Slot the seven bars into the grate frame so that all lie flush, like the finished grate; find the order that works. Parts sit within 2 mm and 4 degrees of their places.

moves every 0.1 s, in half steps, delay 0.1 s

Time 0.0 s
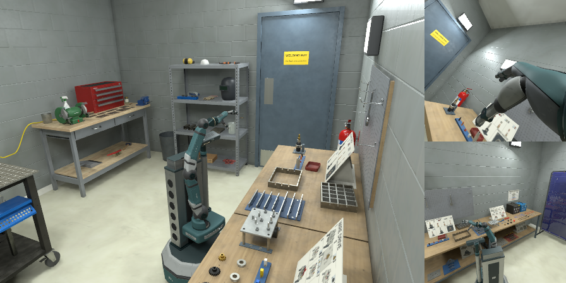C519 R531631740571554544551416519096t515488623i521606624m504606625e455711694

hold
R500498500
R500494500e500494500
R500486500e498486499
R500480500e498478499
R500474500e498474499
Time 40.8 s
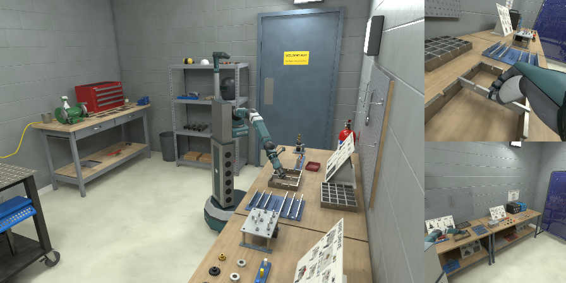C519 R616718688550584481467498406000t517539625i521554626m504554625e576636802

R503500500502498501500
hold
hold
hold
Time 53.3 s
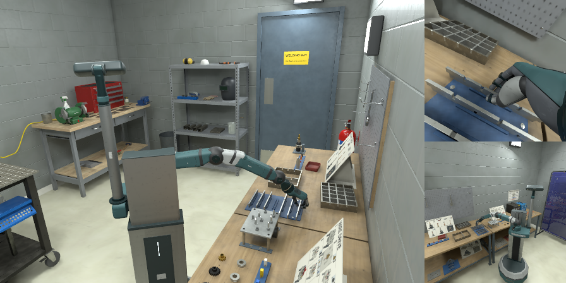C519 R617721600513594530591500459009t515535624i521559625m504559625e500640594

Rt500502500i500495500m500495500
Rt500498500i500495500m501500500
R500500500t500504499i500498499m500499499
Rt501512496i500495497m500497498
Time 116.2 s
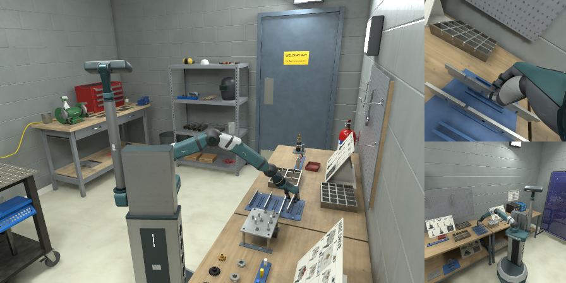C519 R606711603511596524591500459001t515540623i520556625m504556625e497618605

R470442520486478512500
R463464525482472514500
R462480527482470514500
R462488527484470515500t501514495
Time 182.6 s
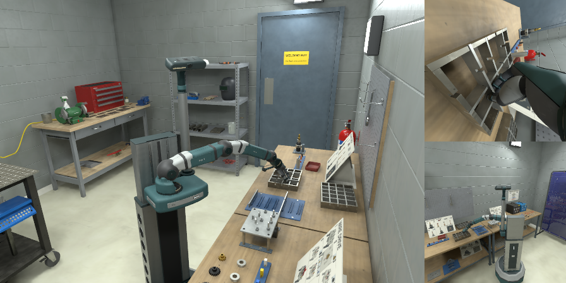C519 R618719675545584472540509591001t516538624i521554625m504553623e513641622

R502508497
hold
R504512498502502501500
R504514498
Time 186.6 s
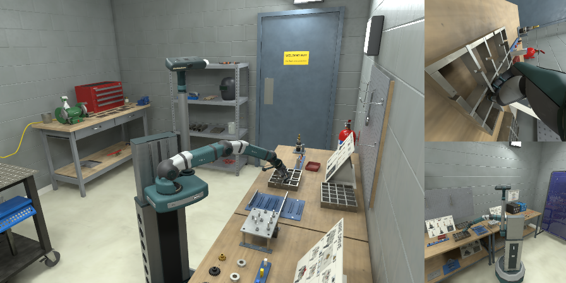C519 R618719675544586472542508590001t516537625i521553624m504552622e513641622

R504510498498502506500
R504514498498502506500
R504516498498502506500
Rt500520492m500499502
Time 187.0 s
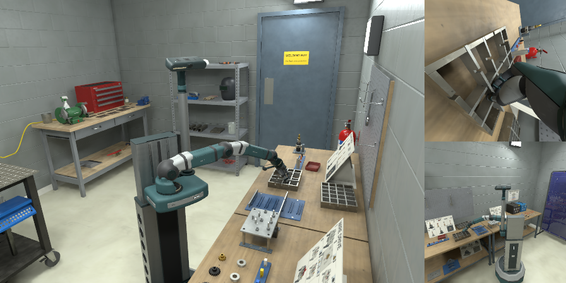C519 R619719675542586471542510590000t516537625i521553624m504552622e513644623

hold
hold
R502512497
R502510497499500504500
R502512497498500506500
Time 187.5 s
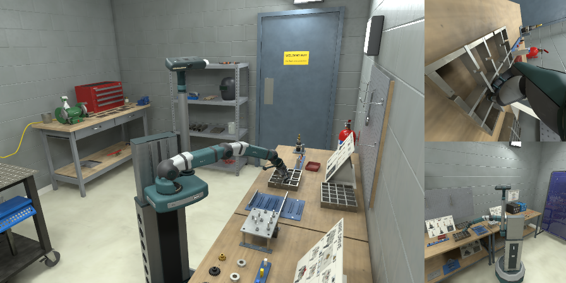C519 R619719675541587471542511590000t516537625i521553624m504552622e514645623

R502516497498502506500
hold
hold
R502512497
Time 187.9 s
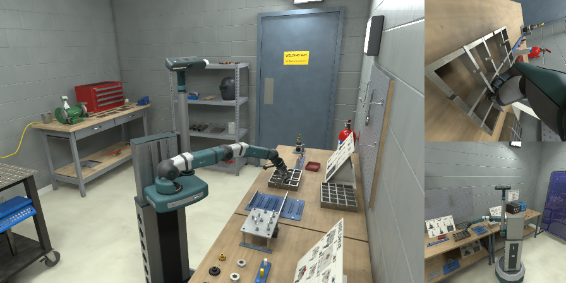C519 R619719675539587470542512590000t516537625i521553624m504551622e514648623

R502510497498500503500
R502512497
R502516497499502504500t499521492m500501503
hold
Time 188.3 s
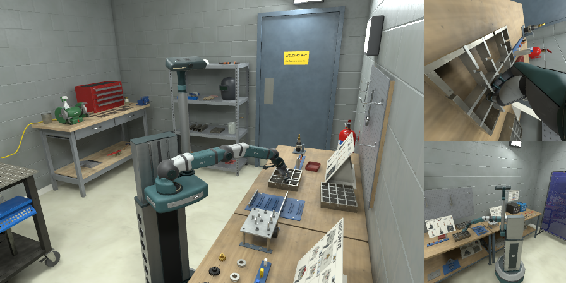C519 R619719675539587469541514590000t516537625i521553624m504551622e514649623

hold
Rt501520492m500498500
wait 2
R502512497
R502508497
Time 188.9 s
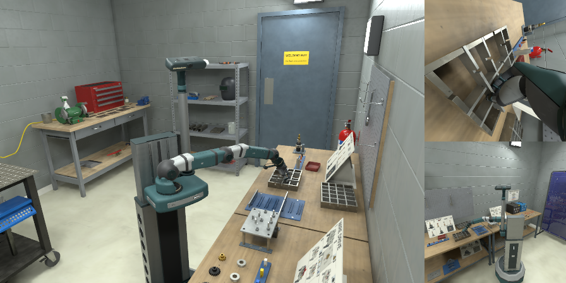C519 R619719675538587469542514590000t516536625i521552624m504551621e514651623

R502512497
R502514497
hold
R502516497
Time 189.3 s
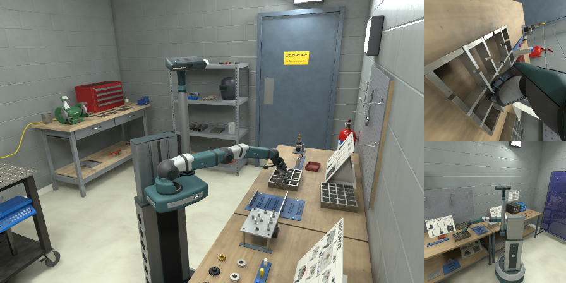C519 R619719675537587469542514590000t516536625i521552624m504551621e514652623

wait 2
R502512497
R502510497
R502512497
R502516497
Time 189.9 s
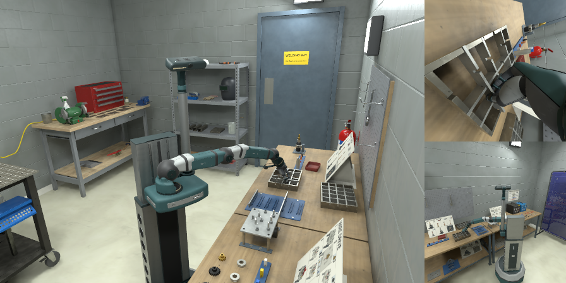C519 R619719675537587469542514590000t516536625i521552624m504551621e514652623

hold
Rm500499502
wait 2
R502512497
R502510497
R502512497
R502516497
hold
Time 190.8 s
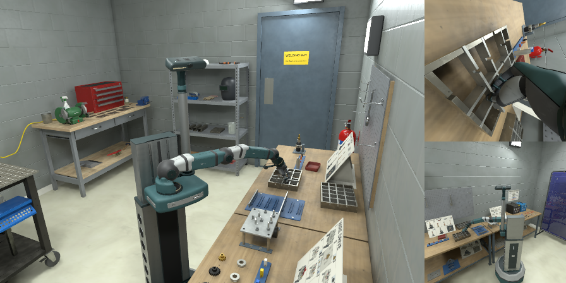C519 R619719675537587469542514590000t516536625i521552624m504550621e514652623

hold
R501508496500500500500t500520493i499494498m500501503
R496502495t500518494i499496498m500502503
R496502495t500516495i499496498
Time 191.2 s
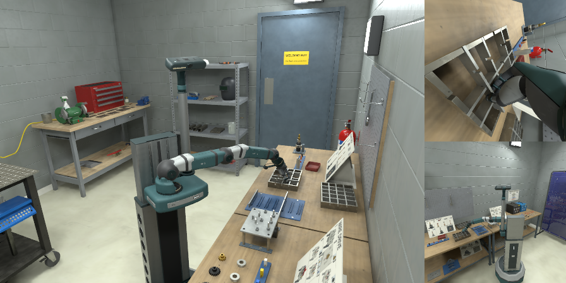C519 R619719675538587469541514590001t516536625i521552624m504550622e514650623

R496504495t500514495
R497508498t500512496i500495498
R500512497t500510497
R500516497
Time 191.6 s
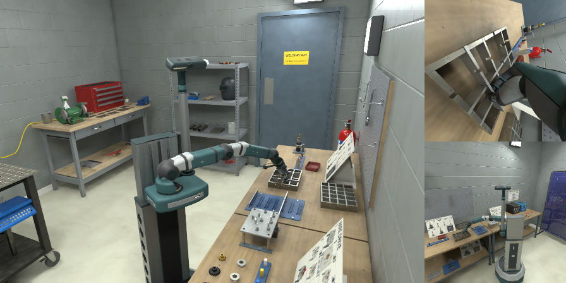C519 R618718674538587469541513590001t516537624i521554625m504553623e514646623

R498518496t500510497
R498518496i500496499
Rt500510497
Rm500501502
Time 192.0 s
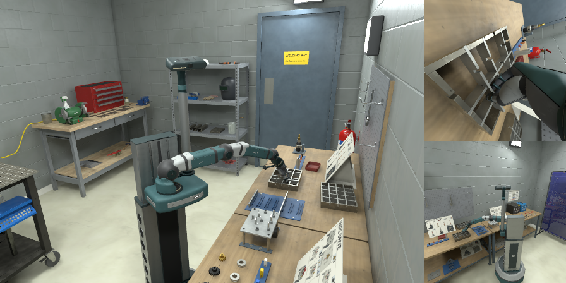C519 R618719675539587470541513590001t516537625i521554625m504552623e514647623

hold
R498516496t500507498i500497499m500501501
R500510497499500502500t500502499i500499499m500500501
R501502498500500500500t500499500i500501500m500501500
R501500498t500497500i500503500m500503501
Rt500496500i500505500m500505501
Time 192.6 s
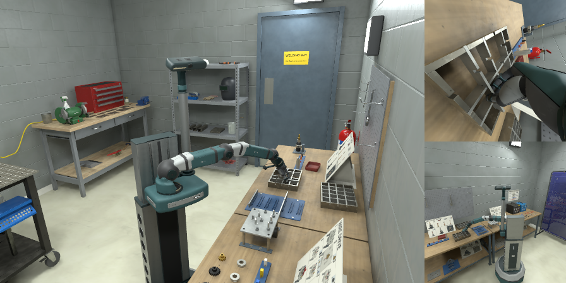C519 R619719675539587470541513590004t516535625i521555625m504552622e514646623

R500496497i500504500
R498492499
R499484502m500503500
R499478502i500501500m500502501
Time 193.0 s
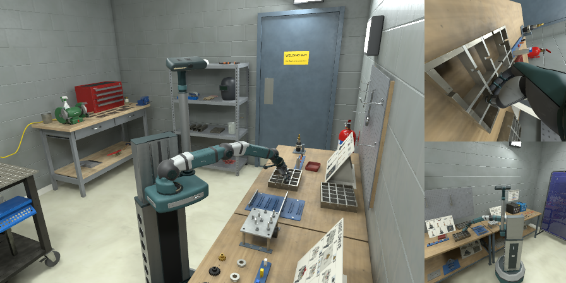C519 R619717674539587470541513590011t516532625i521559625m504556623e514645622

R500474500t500501500m500503502
R500478500
R498488499m500502501
Ri500501501
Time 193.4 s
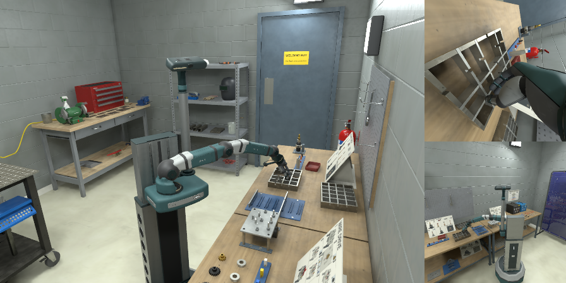C519 R619713674539587470541513590013t516532625i521560625m504559625e513642622

R500498500
hold
hold
R494498498506506502500
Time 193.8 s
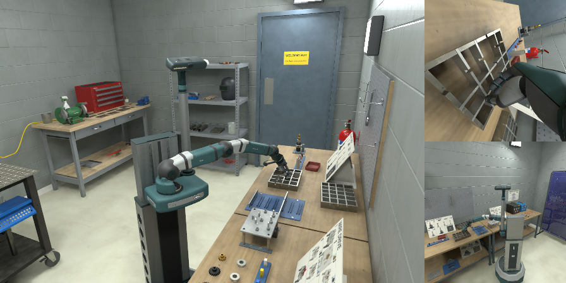C519 R619712674539587470541513590013t516532625i521561626m504560625e513642622

R485496496511514506500
R478492493517522508500
R473492492520526507500
R473492492521528509500
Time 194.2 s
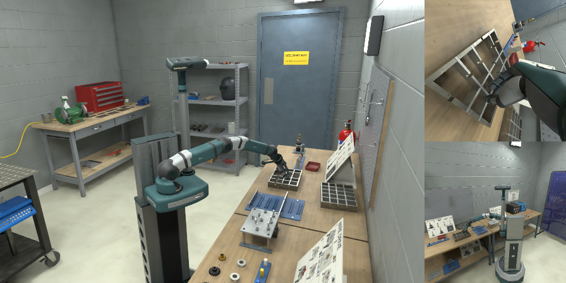C519 R615711674532591474552507585013t516532625i521561626m504560625e512635622

R472494494523528510500
R470494493522528511500
R472494491522528511500
R472492491523528510500
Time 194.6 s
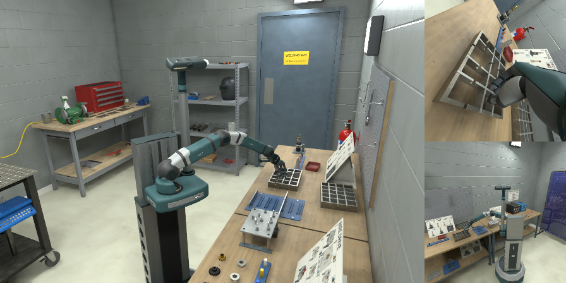C519 R608710672521596483569498573013t516532625i521561626m504560625e509624620

R472492491523528510500
R472494491523528510500
R472494491523526510500
R472494491523526510500
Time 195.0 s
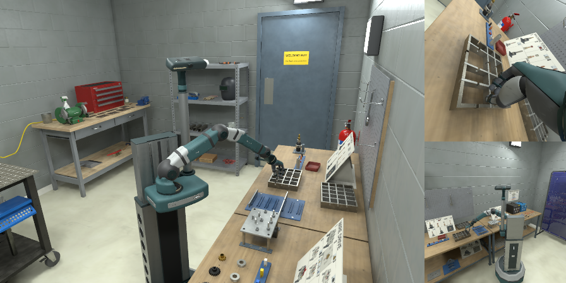C519 R602709671512599497583492555013t516532625i521561626m504560625e506616618

R472494491522526511500
R470494490522526511500
R470494490523526510500
R470496490523528510500
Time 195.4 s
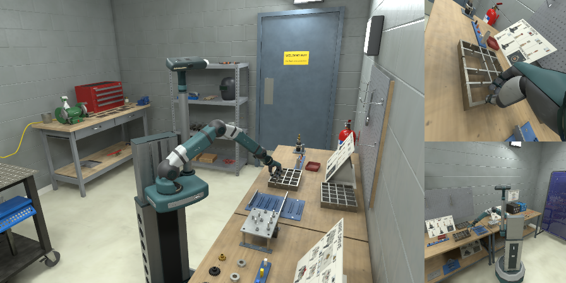C519 R595708670505599512593490536013t516532625i521561626m504560625e503609616

R472496491523526510500
R470494493523526510500
R469494491524526511500
R469496491524526511500
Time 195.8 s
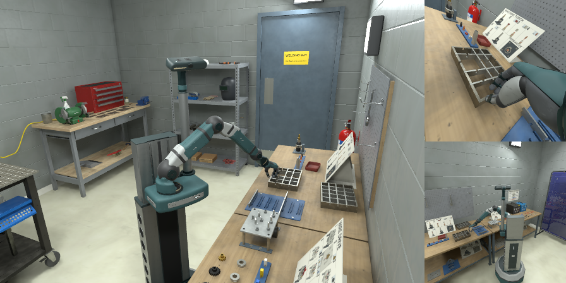C519 R589707669503596529599493515013t516532625i521561626m504560625e500604614

R470496490523526510500
R474498491518522509500
R479496494514516508500
R488498499508508503500
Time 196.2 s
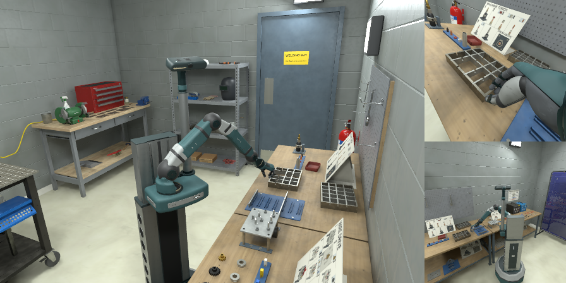C519 R583706667503590543600499496013t516532625i521561626m504560625e497599613

R497500500
hold
hold
B500500499
B500500491
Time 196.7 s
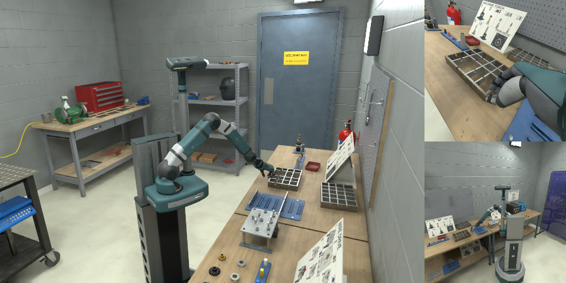C519 R582706667503589545600499494013t516532625i521561626m504560625e496598613

B499500476
R500498497 B498500458
R501498496 B498500445
B498500436
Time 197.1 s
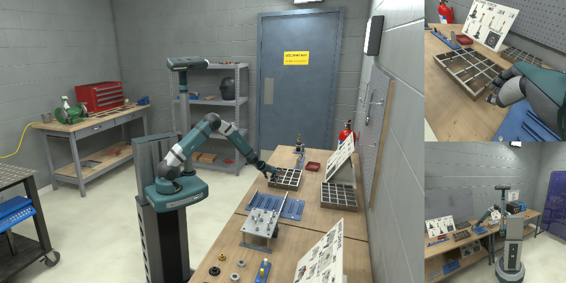C519 R586705657506589545599499488013t516532625i521561626m504560625e497598608

R501500498502502501500 B498500433
B498500435
R498500499500500500500 B498500441
B498500452
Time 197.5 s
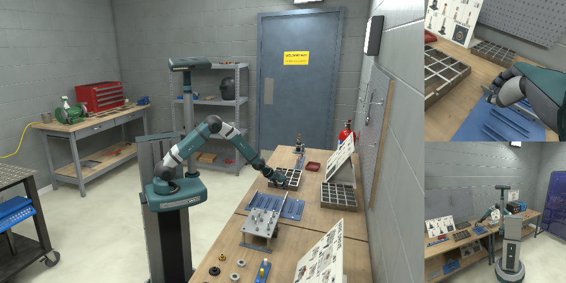C519 R595705626515589543595500468013t516532625i521561626m504560625e498598596

R499500502 B499500467
B500500485
R500500503
hold
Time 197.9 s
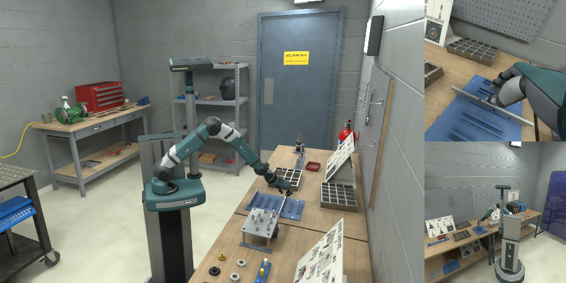C519 R597706609519589541591500458013t516532625i521561626m504560625e497598589

hold
hold
R500520500
R499542502
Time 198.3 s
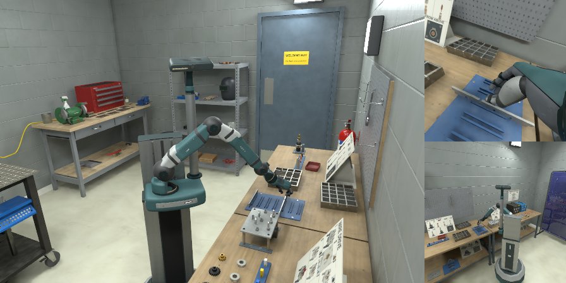C519 R597706610519589542591500459013t516532625i521561626m504560625e497598589

R499558502
R497558500
R498546499
R500530500
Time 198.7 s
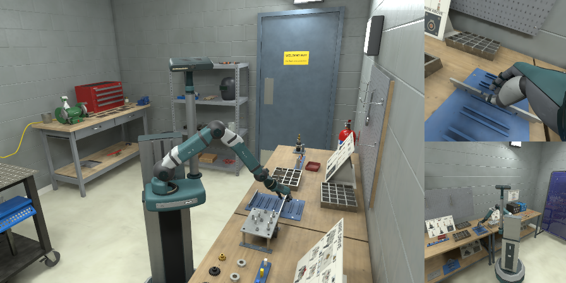C519 R597716610519589542591500459013t516532625i521561626m504560625e502605590

R500514500
hold
R500500497
hold
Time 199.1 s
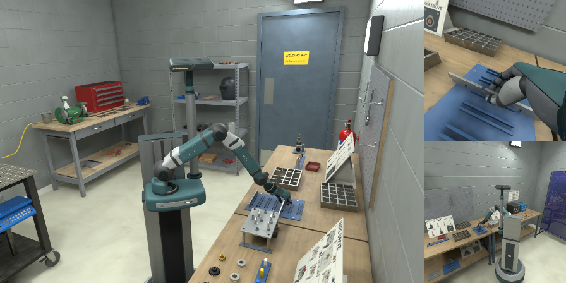C519 R597721610519589542591500459013t516532625i521561626m504560625e504607590

Rt499507499i500494499m500496500
hold
Ri500494500m500495500
Rt500499500i500496500m500500499
